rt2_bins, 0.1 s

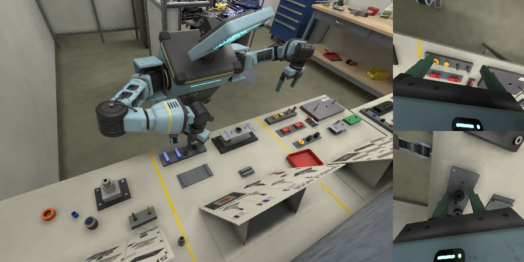R 378 -156 32, 0 -1 -100, 88 48 0, 45. L 300 454 162, 0 -1 -100, -1 100 -1, 110. Base. Camera 844 -456 734, -57 37 -73, 46 88 8

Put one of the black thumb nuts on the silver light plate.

0 128 128 128 128 128 129 243 128 128 128 128 128 128 0 128 128 128
